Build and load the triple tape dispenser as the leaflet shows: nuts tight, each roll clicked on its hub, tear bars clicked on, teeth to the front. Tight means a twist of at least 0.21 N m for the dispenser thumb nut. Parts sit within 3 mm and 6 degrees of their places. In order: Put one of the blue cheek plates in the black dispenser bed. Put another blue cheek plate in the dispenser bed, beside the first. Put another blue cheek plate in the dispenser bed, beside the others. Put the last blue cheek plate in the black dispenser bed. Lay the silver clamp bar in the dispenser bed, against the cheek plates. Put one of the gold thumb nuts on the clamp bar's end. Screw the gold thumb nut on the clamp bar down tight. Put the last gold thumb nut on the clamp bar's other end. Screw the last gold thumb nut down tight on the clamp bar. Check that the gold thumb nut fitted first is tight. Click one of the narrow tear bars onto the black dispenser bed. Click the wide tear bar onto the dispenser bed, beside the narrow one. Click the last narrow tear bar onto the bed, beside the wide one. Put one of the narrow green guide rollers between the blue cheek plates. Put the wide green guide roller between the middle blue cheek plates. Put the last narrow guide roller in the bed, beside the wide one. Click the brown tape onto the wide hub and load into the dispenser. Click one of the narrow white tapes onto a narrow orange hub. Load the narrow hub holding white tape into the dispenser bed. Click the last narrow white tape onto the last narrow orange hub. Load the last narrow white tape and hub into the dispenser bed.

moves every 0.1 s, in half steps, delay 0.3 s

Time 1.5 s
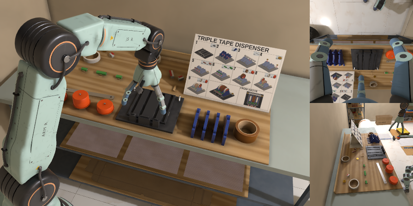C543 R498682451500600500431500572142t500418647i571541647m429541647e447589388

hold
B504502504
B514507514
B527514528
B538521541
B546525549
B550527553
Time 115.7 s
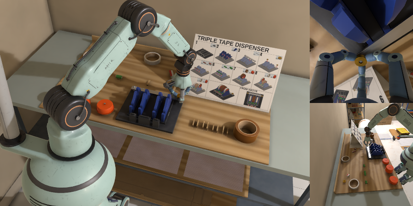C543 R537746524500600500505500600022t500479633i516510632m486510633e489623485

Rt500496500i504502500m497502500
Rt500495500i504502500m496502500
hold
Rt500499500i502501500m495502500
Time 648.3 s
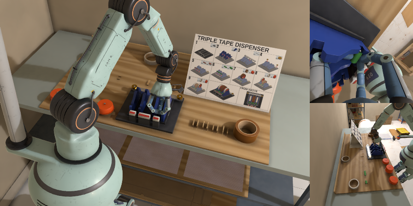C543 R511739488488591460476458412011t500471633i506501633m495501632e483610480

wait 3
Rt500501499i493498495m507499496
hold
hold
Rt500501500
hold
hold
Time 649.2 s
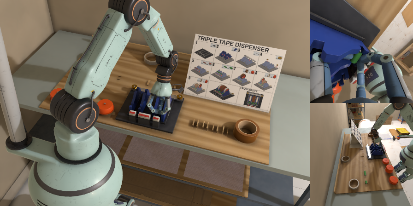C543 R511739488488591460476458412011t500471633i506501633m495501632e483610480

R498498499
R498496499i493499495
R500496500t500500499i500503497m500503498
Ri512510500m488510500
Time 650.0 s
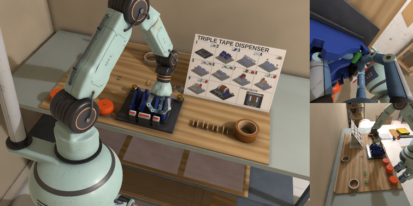C543 R511738488488591460476458412020t500470633i510506632m490505632e482610480

Rt500500499
Rt500500499m499501500
hold
hold
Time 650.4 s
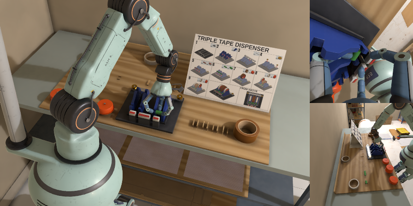C543 R511738488488591460476458412046t500469634i526515633m473515632e482609480

R500484500
R501466503
R499452502
R499444502t500499500i501501500m499500500
R496448507501494503500
R490460516503488503500
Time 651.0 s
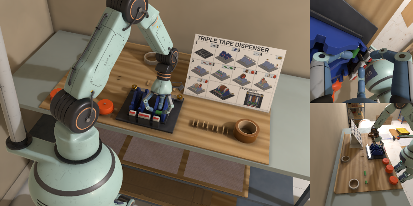C543 R511734488488591460476458412047t500469633i527515633m473516633e481607478

R485474526507478504500
R477484536510470508500
R473490541512468508500
R475492542512468508500
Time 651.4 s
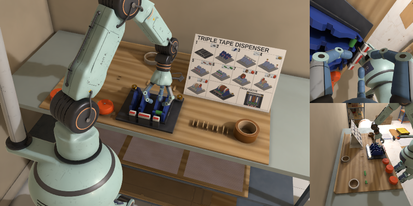C543 R510724490489591461481459411048t500468633i528516633m472516633e476602474

R476494540512466508500
R474496540512466508500
R472496537512468508500
R472494537512468508500
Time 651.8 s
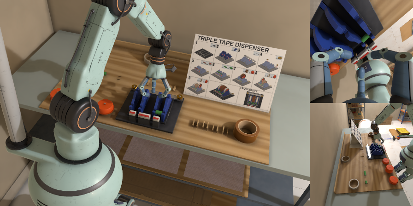C543 R505721498493594466504466406048t500468633i528516633m472516633e471599474

R474494538512466508500
R474494540512466508500
R474494540512468508500
R472496539512468508500
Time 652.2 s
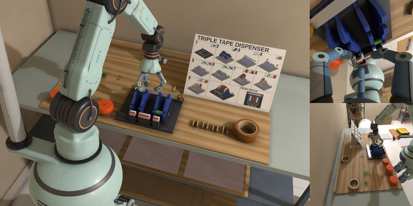C543 R499720507495596473530475408048t500468633i528516633m472516633e467598474

R472498537510468508500
R472500537511466506500
R471504536509464505500
R467506533505464504500
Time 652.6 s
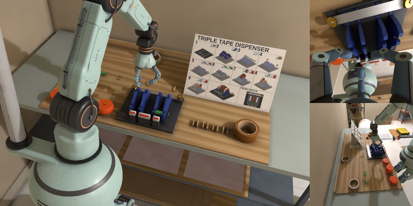C543 R493719516495598480554486417048t500468633i528516633m472516633e464597475

R466508533504466501500
R466508533506466502500
R467508533505464504500
R467508533505464504500
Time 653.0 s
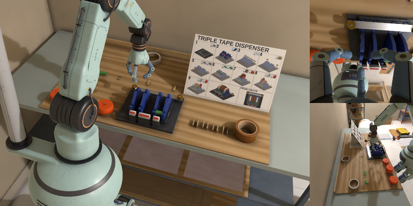C543 R487720525497599484575492434048t500468633i528516633m472516633e461598477

R465508534506464502500
R465508534506464502500
R466508533504464501500
R466508531503466503500
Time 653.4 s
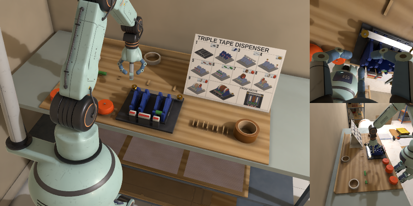C543 R479721532499599487590496457048t500468633i528516633m472516633e458600480

R466508533505464504500
R466508533506464502500
R466508533506466502500
R466506533505464504500
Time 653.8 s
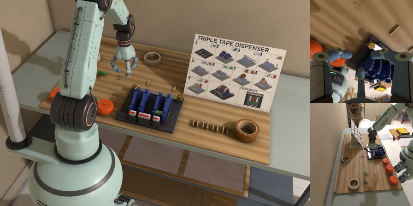C543 R472723540501599490598498483048t500468633i528516633m472516633e455602484

R466508533505464504500
R467508533506464502500
R465508534504464501500
R465510534504466501500
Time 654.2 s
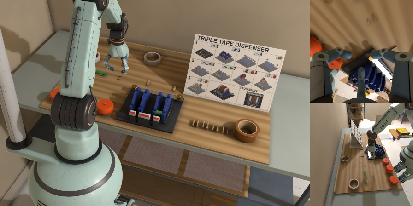C543 R464725547501600494599500511048t500468633i528516633m472516633e452604487

R467510535506464502500
R469510534505464504500
R472512533503464503500
R472518533502464501500
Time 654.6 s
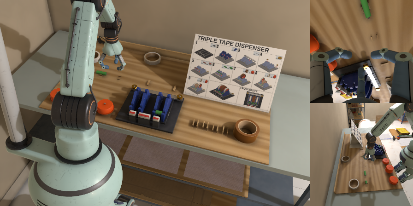C543 R456727555501600497593500537048t500468633i528516633m472516633e449607491

R472522531502464501500
R473524529502464501500
R474522527502464501500
R476524528500464500500
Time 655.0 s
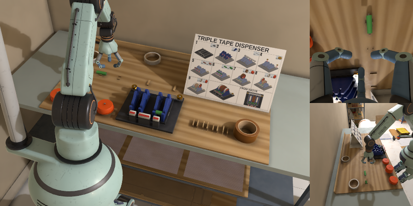C543 R450730563500600499579500561048t500468633i528516633m472516633e447611496

R475524529500464500500
R477524530502466501500
R478528528502464501500
R478532526500464500500
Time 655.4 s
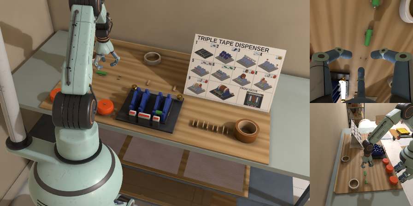C543 R444735569500600500559500581048t500468633i528516633m472516633e444617501

R485536520500474500500
R491540514502484501500
R496538507
R497528501500498500500
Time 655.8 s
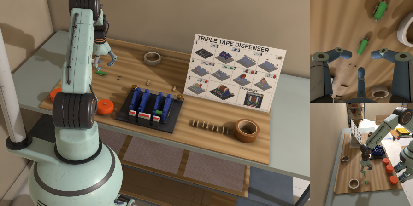C543 R439741575500600500535500594048t500468633i528516633m472516633e442624507

R498514499
hold
hold
hold
